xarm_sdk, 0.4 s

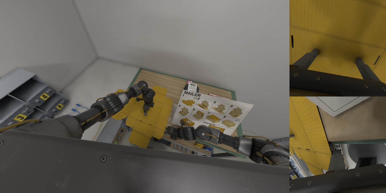R 326 -130 0, 15 54 -83, -22 -80 -56, 0. L 506 25 24, 0 0 -100, 96 -26 0, 109. Base. Head 7 56. Camera 119 8 788, 56 7 -83, 12 -99 0
right.set_servo_cartesian([325.5, -129.9, -0.4, -145.8, 0.1, -15.2])
right.set_gripper_position(0)
left.set_servo_cartesian([506.0, 25.5, 23.8, 179.9, 0.1, 74.8])
left.set_gripper_position(841)
base.move(0.0, 0.0, 0.0)
head.move(6.9, 56.0)

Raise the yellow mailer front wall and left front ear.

right.set_servo_cartesian([328.0, -124.7, -2.5, -145.9, 0.1, -15.2])
right.set_gripper_position(2)
left.set_servo_cartesian([502.3, 28.7, 14.8, 179.9, -0.1, 74.7])
left.set_gripper_position(850)
head.move(6.8, 55.9)
